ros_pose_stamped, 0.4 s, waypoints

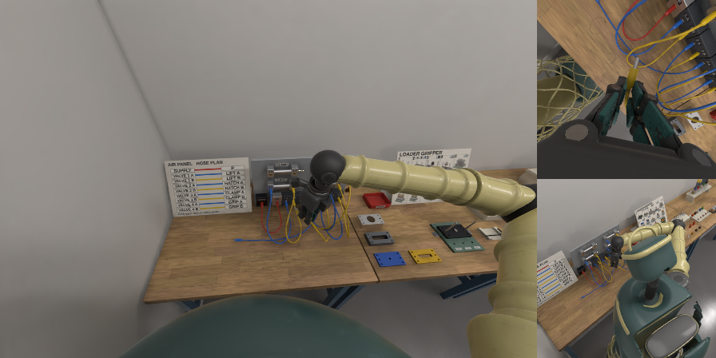R 512 -90 292, 6 7 -100, 71 -71 -1, 12. Head 6 43. Camera 133 7 809, 73 7 -68, 10 -100 0
pose: {position: {x: 0.5122, y: -0.0896, z: 0.2920}, orientation: {x: -0.923, y: -0.383, z: -0.042, w: 0.022}}
gripper: {position: 0.0116}
head: {pan: 0.098, tilt: 0.751}

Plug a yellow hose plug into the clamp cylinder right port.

pose: {position: {x: 0.6228, y: -0.0747, z: 0.2975}, orientation: {x: -0.987, y: -0.152, z: -0.047, w: 0.009}}
gripper: {position: 0.0000}
head: {pan: 0.096, tilt: 0.749}
